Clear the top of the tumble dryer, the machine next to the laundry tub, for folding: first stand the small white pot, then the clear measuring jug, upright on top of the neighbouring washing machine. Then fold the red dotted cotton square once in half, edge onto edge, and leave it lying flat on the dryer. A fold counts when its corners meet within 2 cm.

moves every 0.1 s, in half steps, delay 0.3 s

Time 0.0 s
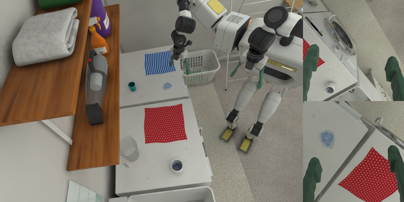C555 R513747481500600500577500436124e524652551 L591706413500600500577500436124e651629372

hold
R496506498496498502500e502506510 L500502494500494502500
R490514492488494504500e511514526 L502508484500488506491e519496481
R484520486478488509500e519526543 L503512476500480508500e533494471
R479524483472486511500e524536557 L505514470502474512500e537496463
R477528483470484513500e528540559 L505516468502470512500e533506453
R477530481470484513500e534532555 L503518464502470512490e527516451
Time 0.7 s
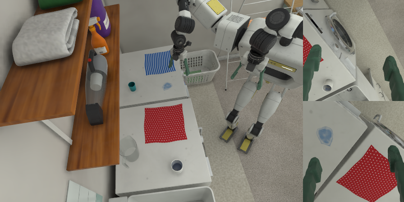C555 R511749480498600494579498439124e525654554 L591707411498600500581502441115e653629370

R477530481470484513500e539522549 L501518464504470512500e525520449
R477528481470484513500e543514543 L503518464504470514500
R477528481470484513500e539508537 L505516464504470514500
R479528483468484513500e537504529 L505516462504468512500
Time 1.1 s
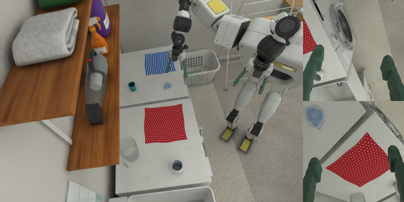C555 R506755476492596472586493449124e531661565 L592710404489599500591510460105e659630361

R475528483468484513500e527502521 L503518462506468514490
R473534479464482515500e514508514 L505524456508464516500
R469538473460478517500e498528512 L505524448511458518500
R469540473459476519500e484552512 L506526444513456518490
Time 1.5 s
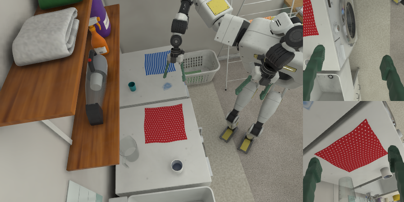C555 R502761472488586450592491462124e539663573 L593714396479598500596521483103e665634351

R469540463459472525500 L506530436517448524500
R472542447463468533500 L508538420523436529487
R480538427477464543500 L509542408531430531500
R493526406495464550500 L509544404537430533487
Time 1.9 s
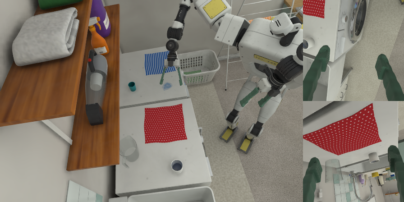C555 R495769466489567426598495481124e538670576 L594719385466594500593534515085e674642339

R503514396512466556500 L511544404541434535500e610600439
R509508394520468557500 L513544406545436535487e619606453
R509506394524468557500 L511542410549438535500e625614464
R509506392526466557500 L509542410551442535490e625620480
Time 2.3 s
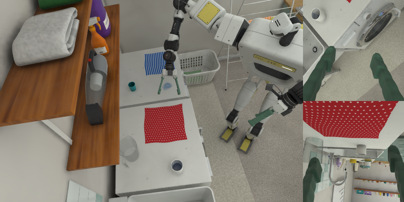C555 R492775449491554416596526506124e526685571 L595728366445584499563542565065e691658323

R507504394528466555500 L510538414547450533500e614608497
R509506396528464553500 L510534426543458527500e598586509
R509506398527464551500 L506524446533470521500e572558512
R507506398527462547500e446566357 L503514466522480515500
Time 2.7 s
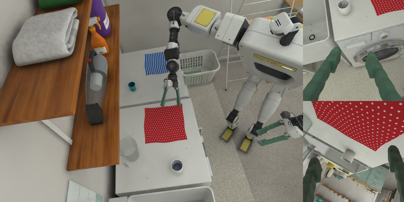C555 R494777426486563424572559536124e513701560 L598737346427568497517522596047e717682315

R507506398529460547500 L501508480512488510500
R509506394531458547500 L500506490506496504497
R511504392533456545500 L500500498
R511506392533456543500
